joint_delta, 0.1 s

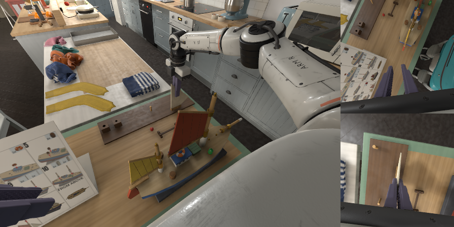R joints 94 35 -116 47 -70 75 -81, 606 -372 115, 0 0 -100, -100 -1 0, 3. L joints 147 49 -115 138 124 -64 20, 293 114 319, 14 -24 -96, -86 -52 0, 24. Torso joints 409. Base. Head -32 47. Camera 138 -42 577, 58 -36 -73, -53 -85 0

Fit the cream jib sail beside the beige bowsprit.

R502500500501500502500498 B500500500 E500500
